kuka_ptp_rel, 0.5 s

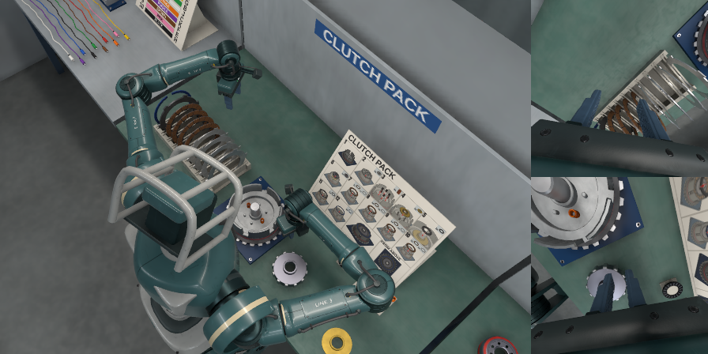R joints 95 25 -97 118 -88 84 11, 345 -42 985, 0 0 -100, 99 -14 0, 20. L joints 105 73 -93 94 -85 101 -35, 439 430 1082, 0 0 -100, -83 -56 0, 58. Torso joints 428. Base. Camera -36 -442 2328, 27 40 -88, 82 -58 -1

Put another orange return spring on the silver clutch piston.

R: PTP_REL {A1 -1.51, A2 19.16, A3 -2.31, A4 1.08, A5 -3.20, A6 -0.60, A7 -7.27}
